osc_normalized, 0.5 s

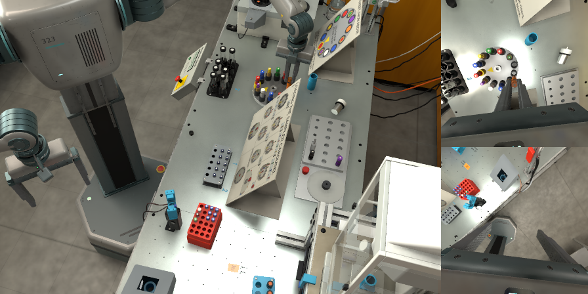R 493 -170 1304, 0 0 -100, 0 -100 0, 128. L 239 709 1044, 1 0 -100, 74 68 0, 15. Base. Camera 1128 -26 2254, -50 24 -83, 44 90 0

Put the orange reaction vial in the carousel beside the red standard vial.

[0.000, 0.000, 0.000, 0.000, 0.000, 0.000, -1.00, -0.009, -0.003, -0.139, 0.000, 0.000, 0.000, 0.99, 0.000, 0.000, 0.000]
